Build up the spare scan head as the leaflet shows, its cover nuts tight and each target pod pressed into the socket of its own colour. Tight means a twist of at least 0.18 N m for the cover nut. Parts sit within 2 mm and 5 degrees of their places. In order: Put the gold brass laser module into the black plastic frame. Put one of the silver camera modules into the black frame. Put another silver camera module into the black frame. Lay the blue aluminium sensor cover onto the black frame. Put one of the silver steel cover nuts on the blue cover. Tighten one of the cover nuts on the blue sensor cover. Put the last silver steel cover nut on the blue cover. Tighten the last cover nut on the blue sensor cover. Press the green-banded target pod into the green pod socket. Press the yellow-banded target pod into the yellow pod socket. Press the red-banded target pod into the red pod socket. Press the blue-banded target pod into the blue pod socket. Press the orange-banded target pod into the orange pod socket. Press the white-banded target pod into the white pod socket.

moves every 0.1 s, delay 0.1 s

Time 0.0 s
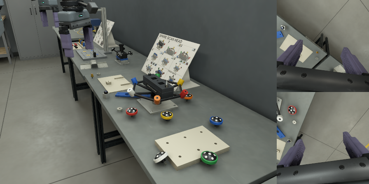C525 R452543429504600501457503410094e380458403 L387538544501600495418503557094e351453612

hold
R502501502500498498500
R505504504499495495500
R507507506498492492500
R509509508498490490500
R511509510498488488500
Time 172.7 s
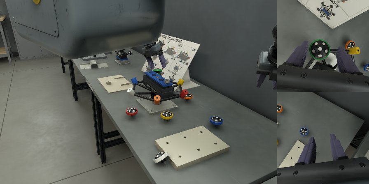C525 R605566410522582553592500462036e604491301 L530591535536593500574471440070e453494493

L516475463506511497500
L519485456507513497508
L520493453507513496500e493493501
L521497452507514496500
L520500452508514496500
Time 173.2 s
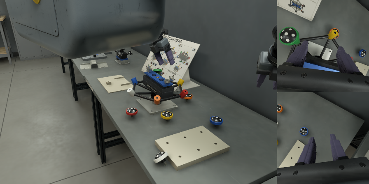C525 R605566410522582553592500462036e604491301 L540581513542591503557476421070e445487494

L521500452508514496500
L521500452507514496500
L521500452507514496500
L521500452508514496500
L521500451508514496500e522502497
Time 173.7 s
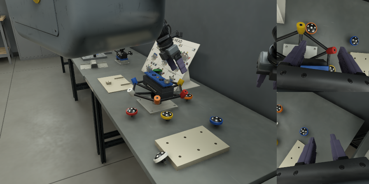C525 R605566410522582553592500462036e604491301 L551581486549587504532486406078e449488494

L521503452507514496500
L519508454507513496500
L514520457507509496500
L508528462506504496500
L495525472505495496500
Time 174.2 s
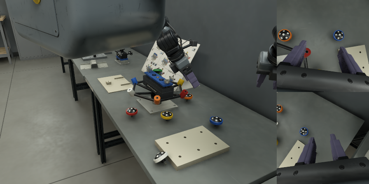C525 R605566410522582553592500462036e604491301 L561587461557582504510498401078e461493491

L483517481504487496500
L477513487503483496500e498517496
L478511490503482495500
L478509490503482495500
L477510490502482496500
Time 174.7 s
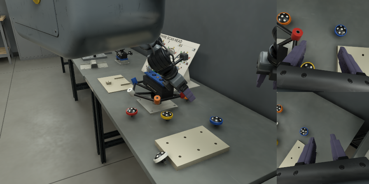C525 R605566410522582553592500462036e604491301 L551596452559577525536503407078e463504488

L477510490502482496500
L477509490503482496500
L477509490503482496500
L476510490503482496500
L476510490503482496500
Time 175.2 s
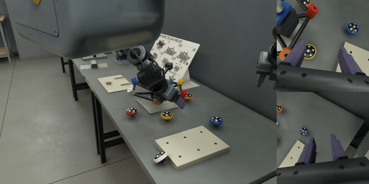C525 R605566410522582553592500462036e604491301 L538601446552571548566503425078e463516484

L476510490503483496500
L477511492503483496500
L481512495503484496500
L491515504502489498500
L501516512501495499500
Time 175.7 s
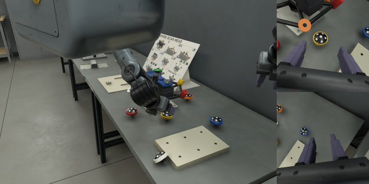C525 R605566410522582553592500462036e604491301 L526607442539565566586500449078e467526476

L504511510
hold
L500500500
hold
hold
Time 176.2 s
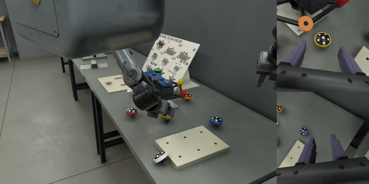C525 R605566410522582553592500462036e604491301 L527611446538564567587500451078e467528475

hold
L506509509
L511517518499500501500
L512520522
L511520521
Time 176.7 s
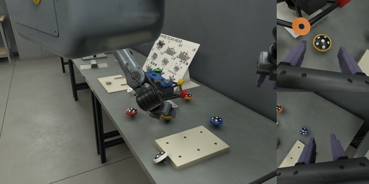C525 R605566410522582553592500462036e604491301 L530616451537565567587500451078e467528475

L509516516
L506511511
L503506506
L501502502
hold
